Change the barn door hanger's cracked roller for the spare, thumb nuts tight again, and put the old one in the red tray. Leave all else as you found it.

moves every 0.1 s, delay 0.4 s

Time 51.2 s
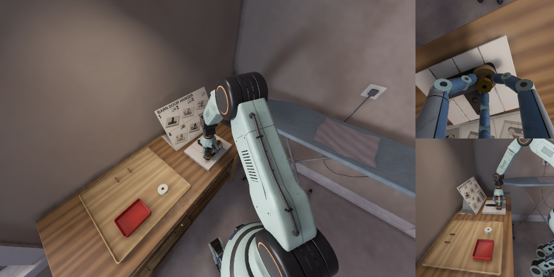C549 R504678376500600499400500510035t500475646i522513647m478512646e523548325

R500500501500531500500
R500500501500531500500
R500500500500531500500
R500500500500531500500
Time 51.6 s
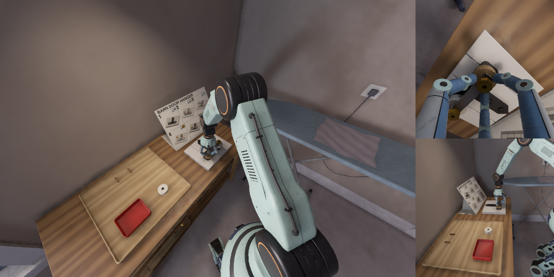C549 R504678376500600499416501554035t500475646i522513647m478512646e523548325

R500500500500531499500
R500500500500530499500
R500500500500531500500
R500500500500531500500
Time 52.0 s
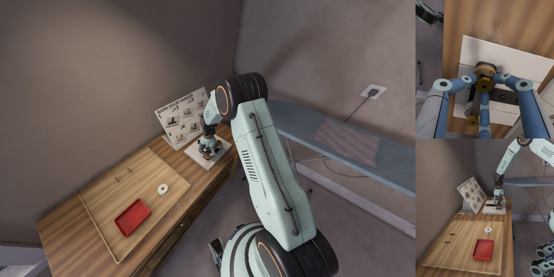C549 R504678376499600499449501586035t500475646i522513647m478512646e523548325

R501500500500527500500
R500500499500515500500
R500500499500505500500
R500500500
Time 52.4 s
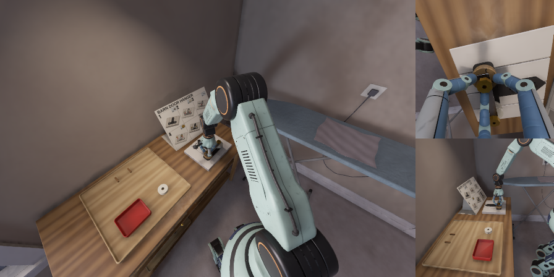C549 R504678376500600499493501600035t500475646i522513647m478512646e523548325

hold
hold
hold
hold
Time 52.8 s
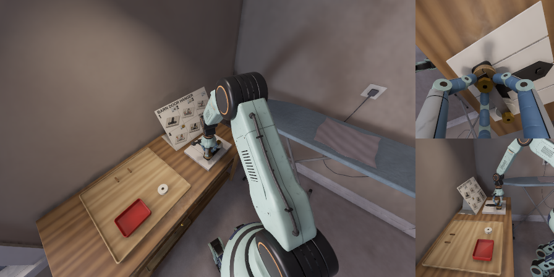C549 R504678376500600499518501598035t500475646i522513647m478512646e523548325

Rt500505500i495497499m504498500
hold
Rt500505500i495497500
Rt500505500i496498500m504498500
Rt500501500i499499500m501500500
Rt500504498i495497497m505497498
Rt500507496i491495495m509495495
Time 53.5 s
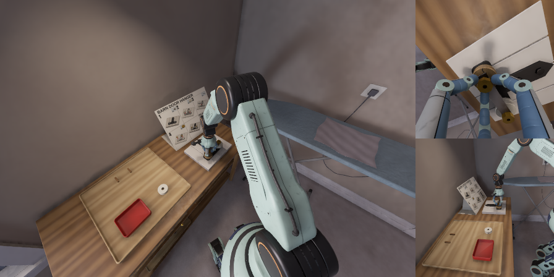C549 R504678376500600499518501598028t500479647i519511646m481511646e523548325

Rt500509496i489494495m511494495
Ri490494495m510494495
hold
hold
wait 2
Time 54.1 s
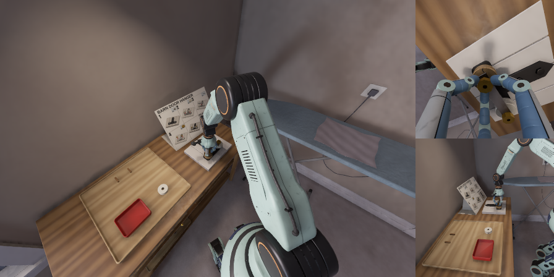C549 R504678376500600499518501598024t500480646i517510646m483510646e523548325

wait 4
R500500500500495500500
R500500501500480500500
R500499501500467500500t500507497i491494496m509496496
R500499500500461500500t500505498i494496497m507498497
R500500500500460501500t500506498i493495497m508497497
R500500500500460501500t500507497i492494496m509497496
R500500500500460500500t500508496i491494495m511496495
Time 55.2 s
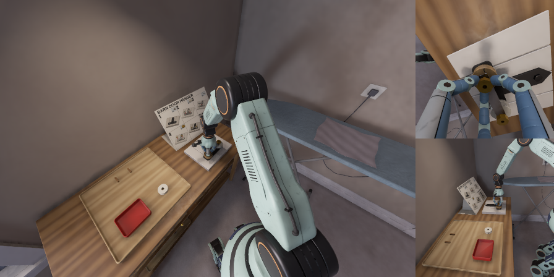C549 R504678376500600499498501600024t500480646i517510646m482509646e523548325

R500500501500460500500
R500499501500461501500
R500499500500460501500t500508497
R500499500500459500500m510496496
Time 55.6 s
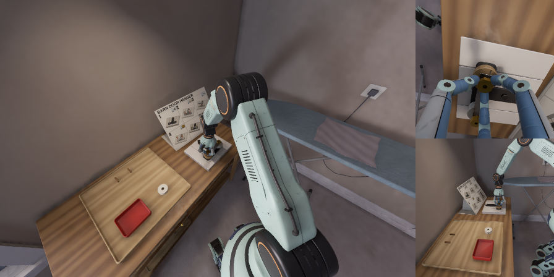C549 R504678376500600499442501582024t500480646i517510646m482509646e523548325

R499499500500460500500
R499500500500460500500
R500500500500460501500
R500499500500460501500
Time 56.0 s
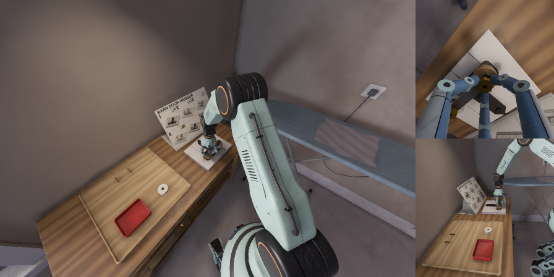C549 R504678376500600499406500535024t500480646i517510646m483510646e523549325

R500499500501461500500
R499500500501460500500
R499500500500460500500
R500499500500460500500
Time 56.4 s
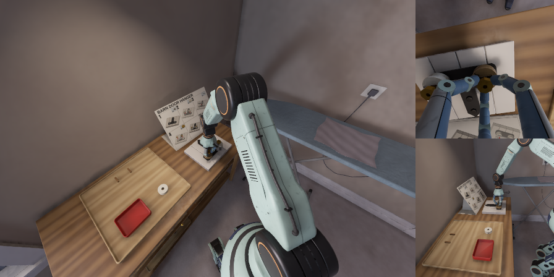C549 R504678377500600498403499476024t500481646i517510646m483510646e523549325

R500499500500460501500
R500500500500460501500
R500500500500465500500
R499499500500480500500
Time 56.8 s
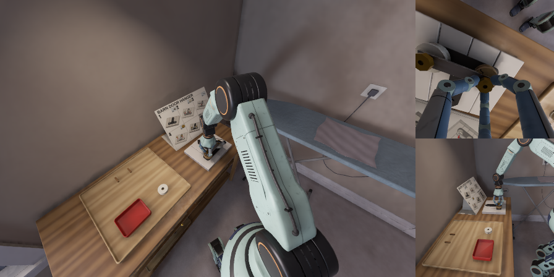C549 R504678377500600499433500426024t500481646i517510646m483510646e522549325

R500500500500494500500
R500500500
hold
Rt500504498i494495497m507497497
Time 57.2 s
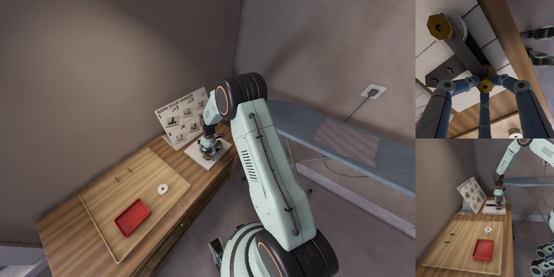C549 R504678377500600499480499402024t500481646i517511646m483510646e523549325

hold
R500499500
Rt500505498
R500499500
R500498500t500506497i492494496m508496496
Rt500507498i491494496m509496496
R500500500t500508497i490493495m510495495
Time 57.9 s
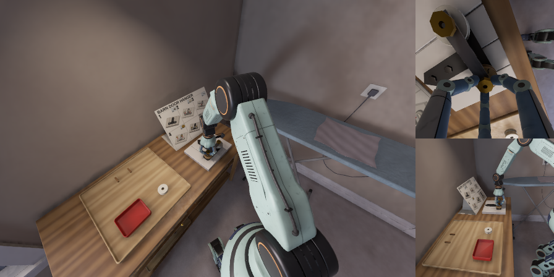C549 R504678377500600499482499402024t500480646i518510646m483510646e523548325

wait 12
R500500500
hold
hold
hold
Rt500504499i495497498m505497498
Rt500499500i499500500m501500500
Rt500498500i502501500m498501500
Rt500496500i503502500m497502500
hold
Ri502501500
Rt500498500m499501500
Rm499501500
Rm499501500
Ri501500500
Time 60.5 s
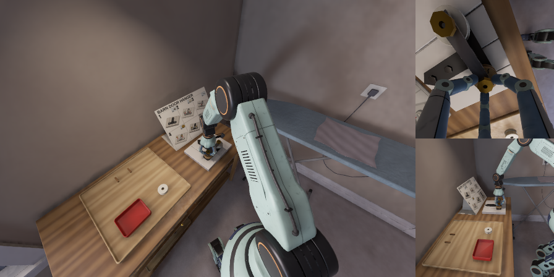C549 R504678377500600499482499402031t500476646i521512646m480511646e523548325

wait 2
R500500500500507500500
R500500500500519500500
R500500500500528500500
R500500500500531500500
R500500500500531499500
R501500500500531499500
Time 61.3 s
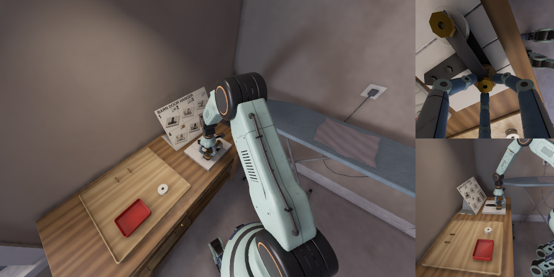C549 R504678377500600499478499402034t500475646i522512646m479513646e523548325

R500500499500531500500
R500500499500531500500
R500500500500531500500
R500500500500531500500
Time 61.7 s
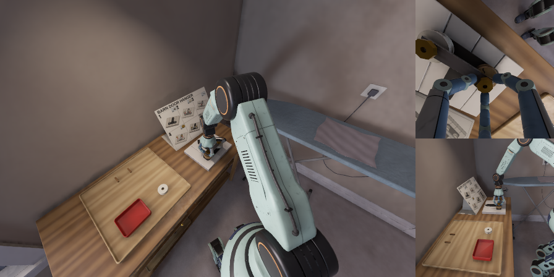C549 R504678377500600499439500421034t500475646i522512646m479513646e523548325

R500500500500531500500
R500500500500531500500
R500500500500531500500
R500500500500531500500
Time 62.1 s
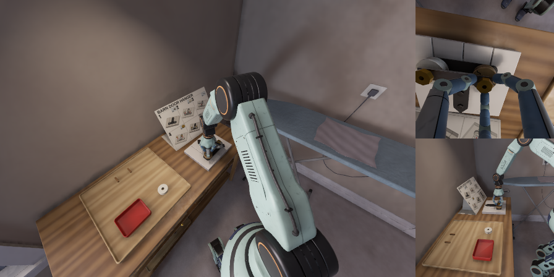C549 R504678376500600499410500457034t500475646i522512646m479513646e523548325

R500500500499531500500
R500500500499530499500
R500500501500530499500
R500500501500531500500
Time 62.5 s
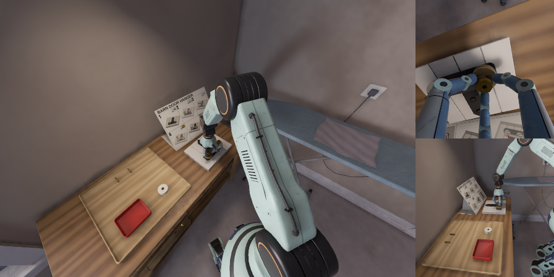C549 R504678376500600499400500502034t500475646i522512646m479513646e523548325

R500500500500531500500
R500500500500531500500
R500500500500531500500
R500500500500531500500
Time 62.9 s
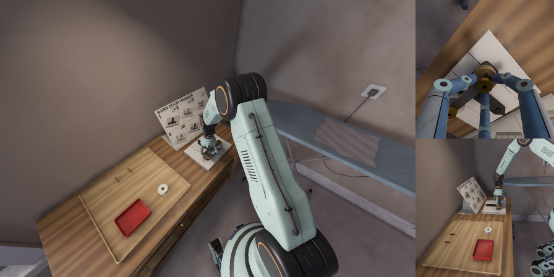C549 R504678376500600499412501547034t500475646i522512646m479513646e523549325

R500500499500531500500
R500500499500531499500
R500500500500531499500
R500500501500531500500
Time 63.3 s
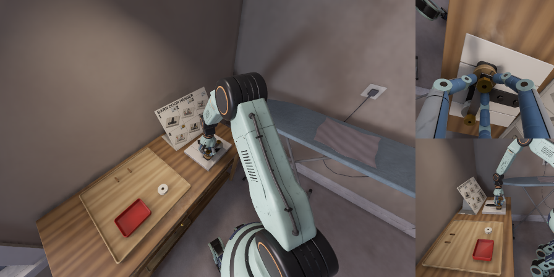C549 R504678376500600499442501582034t500475646i522512646m479513646e523549325

R500500500500531500500
R500500500500524500500
R500500500500511500500
hold
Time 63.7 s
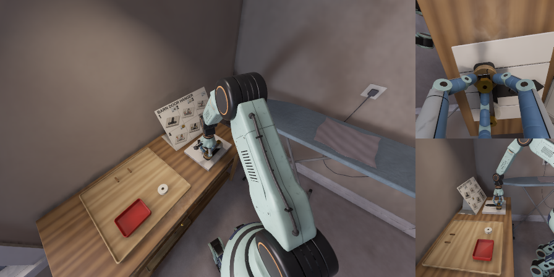C549 R504678376500600499485501599034t500475646i522512646m479513646e523548325

R501500500500500500500
hold
hold
hold
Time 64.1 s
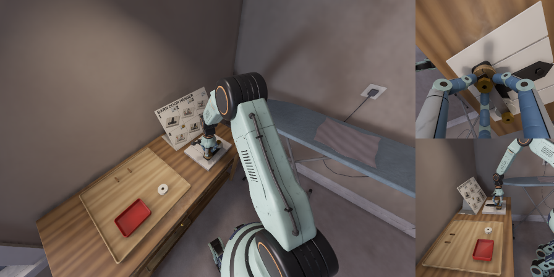C549 R504678376500600499518501598034t500475646i522512646m479513646e523548325

hold
Rt500505500i496498500m503498500
hold
Rm503498500
Rt500502500i496498500m503498500
Rt500499500i496498500m503498500
Ri500501500m501499500
Rt500504498i496498498m503498498
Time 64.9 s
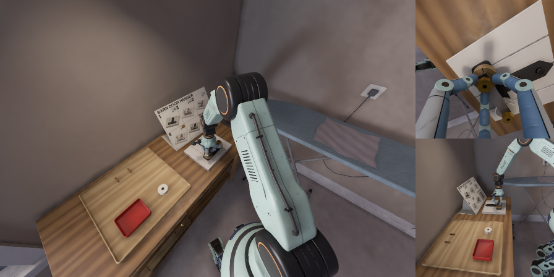C549 R504678376500600499518501598029t500478647i520511646m480512646e523548325

Rt500508497i492495496m508496496
Rt500509497i490494496m509495496
Rt500506498i493496497m507496497
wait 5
R500500501500491500500
R500500501500475500500
R500500501500464500500
R500500500500460500500
R500500500500461501500t500507497i492495496m508497497
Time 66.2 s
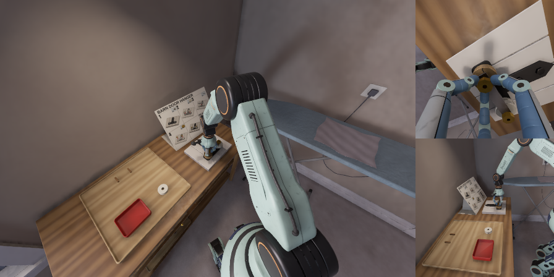C549 R504678376500600499518501598024t500480646i518510646m483510646e523548325

R499500500500460501500t500508497i491494495m509497496
R499500500500460500500t500509497i490493495m511496496
R500500500500460500500m511496495
R500500500500461500500i491493495
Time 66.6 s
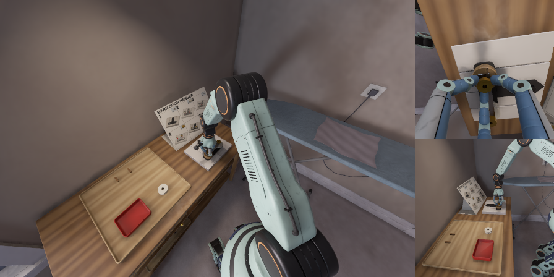C549 R504678376500600499472501596024t500480646i517510646m482509646e523549325

R499500500500460501500
R499500500500460501500
R500500500500460500500
R500500500500460500500
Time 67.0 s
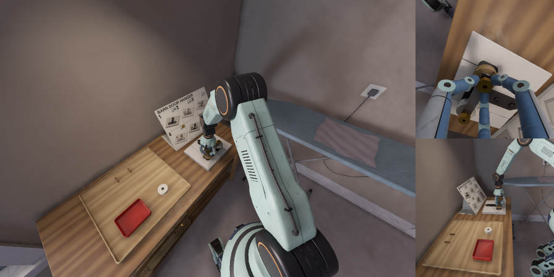C549 R504678376500600499423501564024t500480646i517510646m482509646e523549325

R500500500500460500500
R500500500500460501500
R499500500500460501500
R499500500500460500500
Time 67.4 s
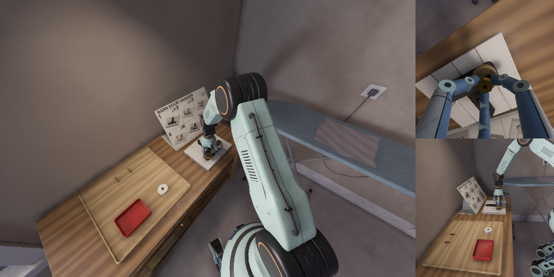C549 R504678377500600499400500509024t500480647i517510646m483509646e523549325

R500500499500460500500
R500500499500460501500
R500500499500460501500
R500500500500460500500
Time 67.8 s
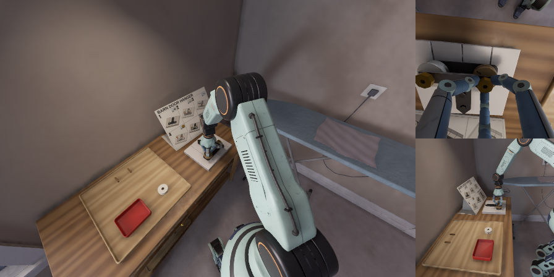C549 R504678377500600499413500451024t500481646i518510646m483510646e523549325

R500500500500469500500
R500500500500485500500
hold
hold
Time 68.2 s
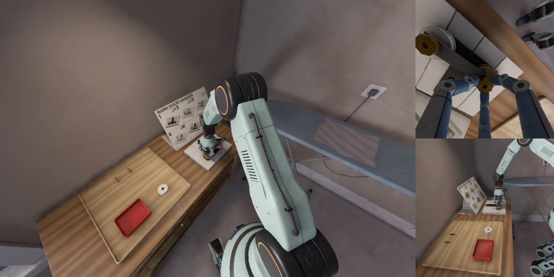C549 R504678376500600499455499411024t500481646i517510646m483510646e523548325

R500500500500500500500
hold
R500499500
hold
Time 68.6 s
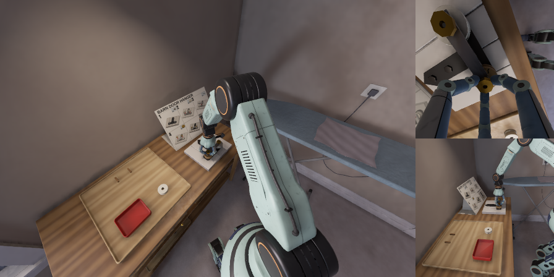C549 R504678376501600500482500402024t500481646i518510646m483510646e522548325

R500499500
R500500500
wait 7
Rt500508496m510497496
Ri489494495m509495496
hold
hold
hold
hold
hold
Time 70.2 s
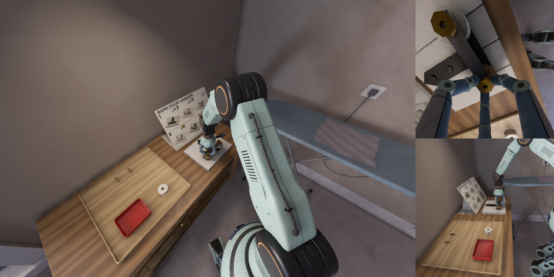C549 R504678376500600499482500402024t500481646i517511646m483510646e522548325

hold
hold
Rt500504499i494496498m505497498
R500500500t500501500i499500500m501500500
Rt500498500i502501500m498501500
Rt500496500i503502500m497502500
hold
Rm498501500
Rt500498500i501500500
Ri501500500m499501500
Ri501500500m499501500
Rt500499500
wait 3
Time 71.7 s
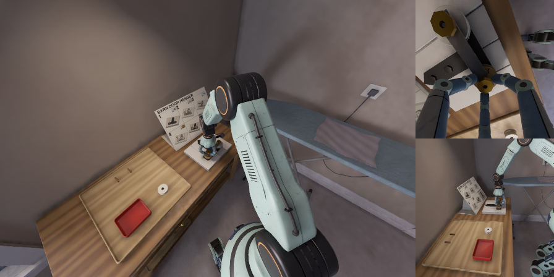C549 R504678377500600499482500402034t500475646i521513647m479512646e522548325

hold
R500499500
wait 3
R500500500500507500500
R500500500500519500500
R500500500500528500500
R501500500500531500500
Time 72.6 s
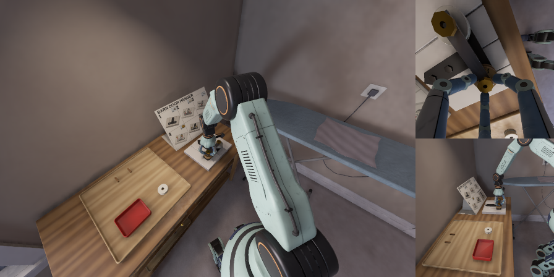C549 R504678377500600499482500402035t500475646i522513647m478513646e522548325

R501500500500531499500
R500500500500531499500
R500500499500530500500
R500500499500531500500
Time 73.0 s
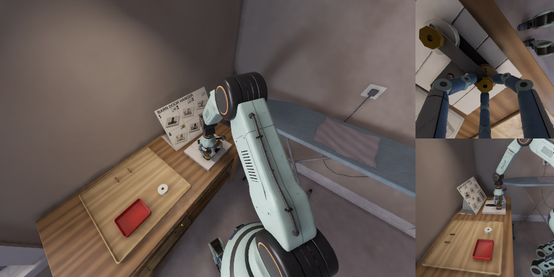C549 R504678377500600499454500411035t500475646i522513647m478513646e523548325

R500500500500531500500
R500500500500530500500
R500500500500531500500
R500500500500531500500
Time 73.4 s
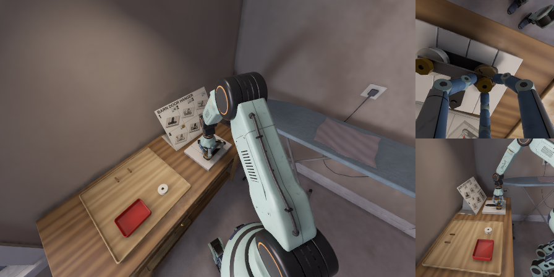C549 R504678376501600499419500442035t500475646i522513647m478513646e523548325

R500500501500531500500
R500500501499531500500
R500500500499531500500
R500501500500531499500
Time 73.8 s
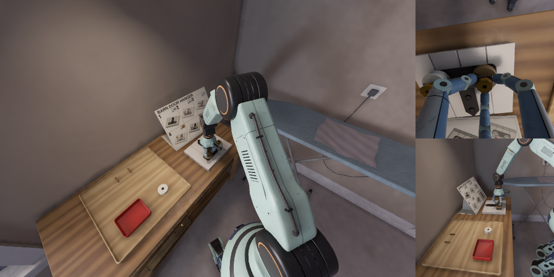C549 R504678376500600499401500484035t500475646i522513647m478513646e523548325

R500500500500531499500
R500500500500530500500
R500500500500531500500
R500500500500531500500
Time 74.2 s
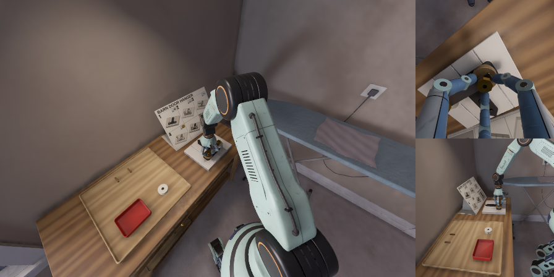C549 R504678376500600498405501531035t500475646i522513647m478513646e523548325

R500500500500531500500
R500500500500531500500
R500500500500530500500
R500500500500530499500
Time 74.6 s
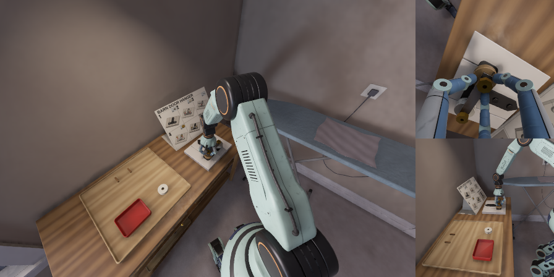C549 R504678376500600498429501570035t500475646i522513647m478513646e523549325

R500500500500531499500
R500500500500531500500
R500500500500531500500
R501500500500524500500
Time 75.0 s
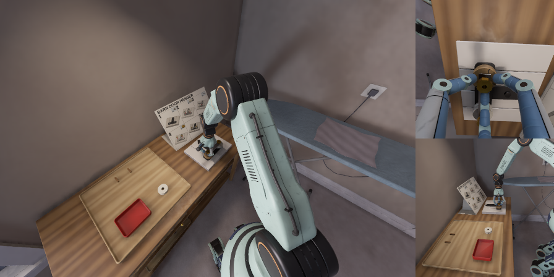C549 R504678376499600498467501594035t500475646i522513647m478513646e523548325

R500500500500511500500
hold
hold
hold
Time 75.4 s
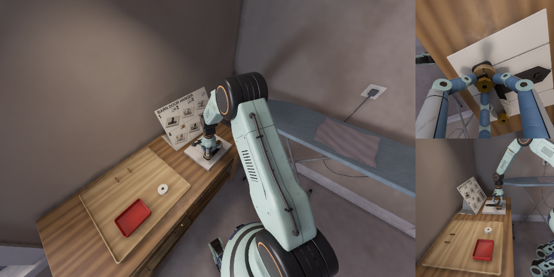C549 R504678376499600499512501599035t500475646i522513647m478513646e523548325

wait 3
Rt500505500i495497500m503498500
hold
Rt500505500m503498500
Rt500505500i495497500m504498500
Rt500499500i499499500m504498500
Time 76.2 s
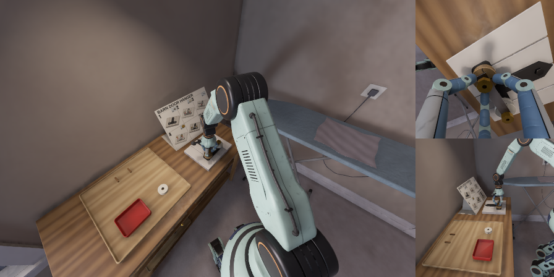C549 R504678376499600499517501598035t500475646i522513647m478513646e523548325

Rt500503499i496497498m503498499
Rt500506497i492495495m507496496
Rt500509496i489494494m509495495
Ri490494495
hold
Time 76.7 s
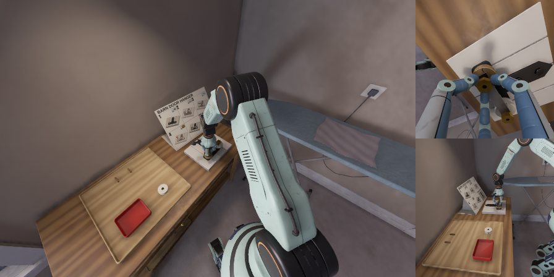C549 R504678376499600499517501598026t500479647i517510647m482511647e523548325

Ri490494495
hold
hold
Rt500508497i489494495m509495496
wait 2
R500499500500491500500i489493494m510495495
R500499500500475500500
R500500500500464500500
R500500500500461500500
R500499500500460501500
R500499500500460501500
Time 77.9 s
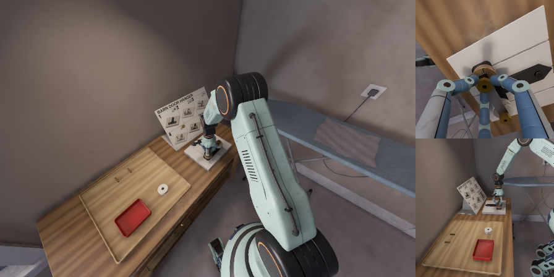C549 R504678376499600499507501600024t500480646i516510646m482510646e523548325

R501499500500460500500
R500499500500460500500
R500500500500460500500
R500500500500461501500
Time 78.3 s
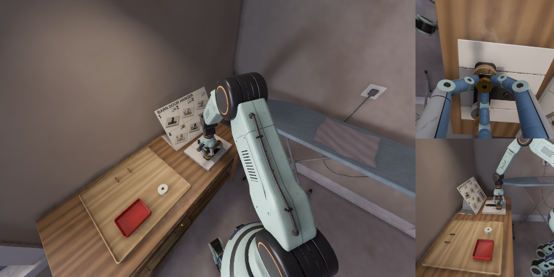C549 R504678376499600498451501587024t500480646i516510646m482510646e523548325

R500499500500460501500
R501499500500460500500
R500499500500460500500
R500500500500460500500
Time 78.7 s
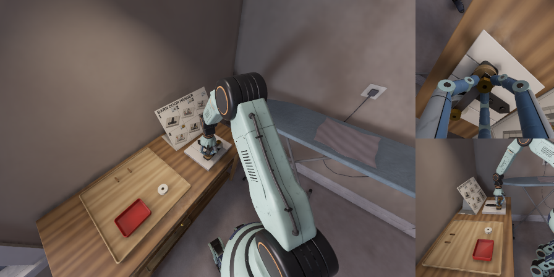C549 R504678376500600498414501551024t500480646i516510646m482510646e523549325

R500500500500460501500
R500499500500461501500
R500499500500460500500
R500500500501460500500
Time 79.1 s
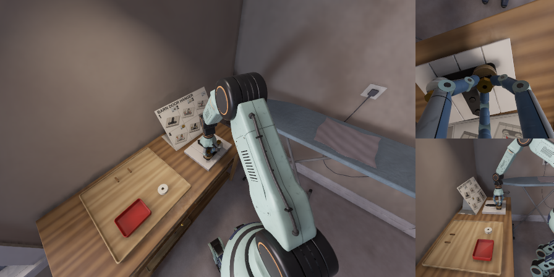C549 R504678376501600498401500486024t500480646i516510646m482510646e523549325

R500500500500460501500
R500499500500460501500
R500499500500460500500
R500499500500469500500
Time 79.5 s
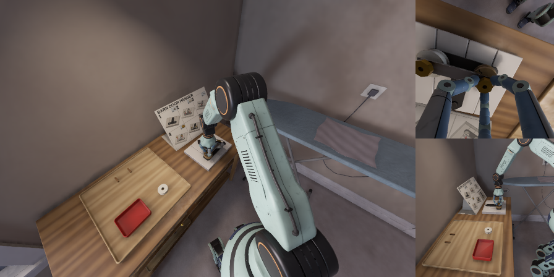C549 R504678376501600499426500433024t500480646i516510646m482510646e523548325

R500500500500485500500i490491495m511496496
hold
hold
R500500500500500500500
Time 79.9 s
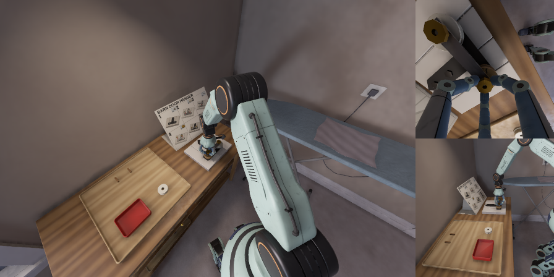C549 R504678376501600499475500403024t500480646i516510646m482510646e523548325

hold
R500499500
hold
R500499500
